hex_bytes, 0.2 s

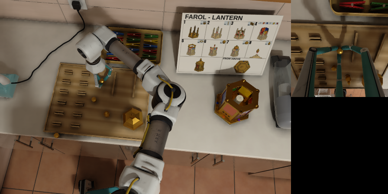R -213 1110 515, 0 100 0, 83 0 -56, 16, tips 0 -12 198, 12 8 198, -15 7 199. Base. Camera 2041, 0 93 36, 100 0 0

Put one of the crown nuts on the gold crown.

80180079D800800800FDB8007F280782B80D8127E881780E800800800
